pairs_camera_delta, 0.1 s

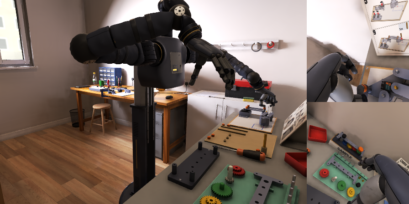R 171 -56 576, 0 97 23, 81 13 -57, 96, tips 15 -12 123, 21 106 124, 4 106 125, -13 107 122, -28 104 102. L 740 35 1236, 3 97 23, -100 4 -6, 16, tips 18 -24 108, 17 -68 108, 6 -43 74, -10 -40 66, -21 -39 60. Base. Camera 388, 0 -97 -22

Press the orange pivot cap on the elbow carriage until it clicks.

R: position x=-1 y=+0 z=+0 thumb thumb_x=+0 thumb_y=+0 thumb_z=+0 | L: position x=-25 y=-11 z=-19 rotation rx=-0.1 ry=+5.7 rz=+0.6 grip=+2 thumb thumb_x=+1 thumb_y=+2 thumb_z=+1 index index_x=+0 index_y=+0 index_z=+0 middle middle_x=+0 middle_y=+0 middle_z=+0 ring ring_x=+0 ring_y=+0 ring_z=+0 little little_x=+0 little_y=+0 little_z=-1
